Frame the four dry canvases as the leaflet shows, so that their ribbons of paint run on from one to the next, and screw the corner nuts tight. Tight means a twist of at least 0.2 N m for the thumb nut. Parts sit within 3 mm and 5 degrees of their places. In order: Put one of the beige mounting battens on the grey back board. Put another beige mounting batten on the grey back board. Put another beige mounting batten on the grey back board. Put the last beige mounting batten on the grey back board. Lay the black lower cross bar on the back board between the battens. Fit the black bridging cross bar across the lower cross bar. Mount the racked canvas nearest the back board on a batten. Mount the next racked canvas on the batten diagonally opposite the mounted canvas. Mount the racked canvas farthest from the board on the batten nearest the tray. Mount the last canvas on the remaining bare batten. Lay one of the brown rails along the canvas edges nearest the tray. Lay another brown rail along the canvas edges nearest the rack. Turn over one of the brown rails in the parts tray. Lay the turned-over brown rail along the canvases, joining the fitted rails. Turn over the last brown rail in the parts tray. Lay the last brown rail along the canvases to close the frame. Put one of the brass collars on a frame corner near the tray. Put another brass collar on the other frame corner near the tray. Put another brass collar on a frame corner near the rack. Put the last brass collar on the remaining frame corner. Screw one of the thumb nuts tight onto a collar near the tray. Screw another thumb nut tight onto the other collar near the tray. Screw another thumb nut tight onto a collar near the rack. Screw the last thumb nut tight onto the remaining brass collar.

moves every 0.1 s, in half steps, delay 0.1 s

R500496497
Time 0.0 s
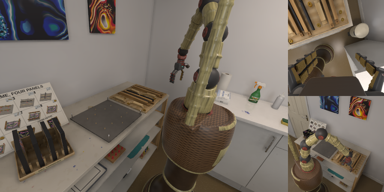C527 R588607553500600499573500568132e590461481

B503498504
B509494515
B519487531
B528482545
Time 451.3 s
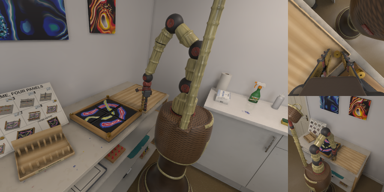C527 R519658507501600499525498403036e547491485

hold
R500498500500500500479
hold
hold
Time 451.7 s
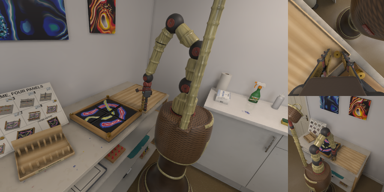C527 R519658507501600499525499403036e547491485

hold
hold
hold
hold
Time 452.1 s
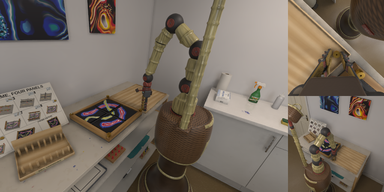C527 R519658507501600499525499403028e547491485

hold
hold
hold
hold
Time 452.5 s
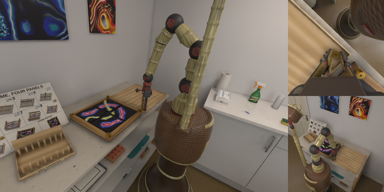C527 R518658507501600499525499403024e547491485

hold
R503470501
R502444499
R495422496500494500500
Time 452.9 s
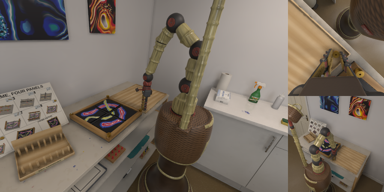C527 R518653507500600499525499403024e551488482

R487424492500486500500
R476444489500468500500
R467470486499452498500
R455490482499436498500
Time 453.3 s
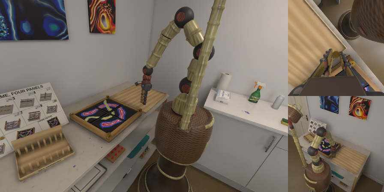C527 R515643505500600500539500408024e557483476

R445496478500428500500
R443498475500426500500
R444496472498424501500
R443494475498424501500
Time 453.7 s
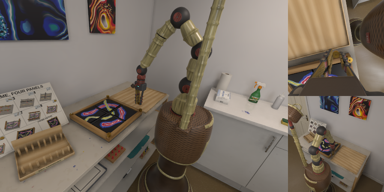C527 R502642500502600501582499442024e550484474

R443496475499424503500
R441496476499426503500
R441498476498426501500
R441496476498424501500
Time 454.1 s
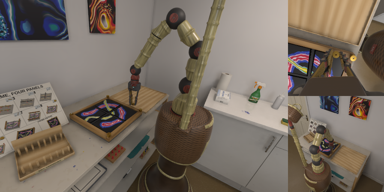C527 R490642495501600501600499491024e544486473

R444496477498424501500
R444496477499424503500
R444496477499424503500
R443496475500424500500
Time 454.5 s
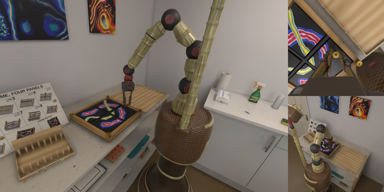C527 R480642491501600501593499537024e539487472

R441496476500424500500
R443496475498424501500
R444496477499426503500
R444496477499426503500
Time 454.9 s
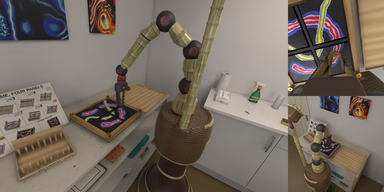C527 R468642486501600501562499579024e532490470

R444496477501424502500
R441496476500424500500
R443496475500424500500
R441496476498424501500
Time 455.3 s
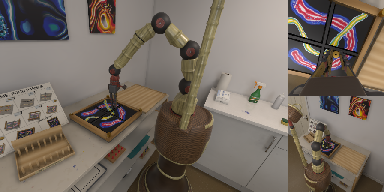C527 R456642481500600501514499599024e525493468

R444494477498424501500
R444494477498424501500
R446496476499424503500
R441496476499424503500
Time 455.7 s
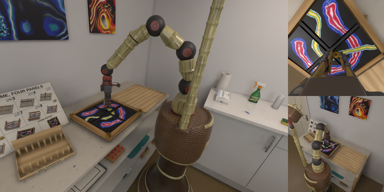C527 R442642476500600500456500590024e517498466

R443496475501424502500
R443496475500424500500
R444496477500426500500
R443494478498426501500
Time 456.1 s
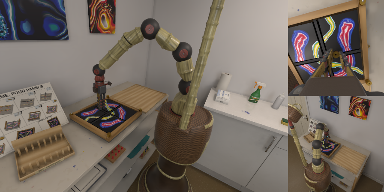C527 R432642472501600500421501561024e511502464

R444496477499424503500
R443494475499424503500
R443496475501424502500
R443496475500424500500
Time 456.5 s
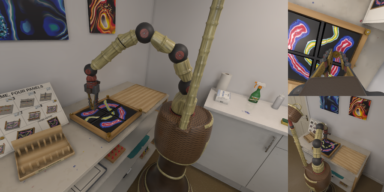C527 R418641466501600500400501507024e503509461

R444496477500424500500
R444496477498424501500
R444494477499424503500
R444496477499424503500
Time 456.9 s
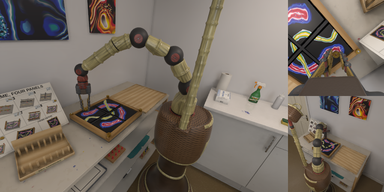C527 R408641462502600500408501461024e497514460

R444494477499426503500
R448496479500430500500
R453496478501436502500
R460496483501444502500
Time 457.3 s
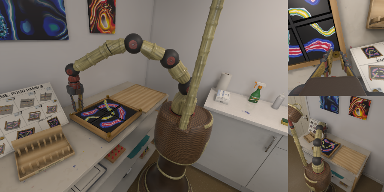C527 R395641457502600500442501418024e489524457

R470494486499454503500
R480494491498468501500
R487496494498478501500
hold
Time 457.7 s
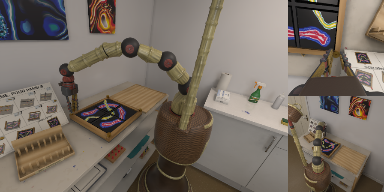C527 R390641455501600500463501407024e486528456

R500496500
hold
hold
R491500504501500502500
R481504508
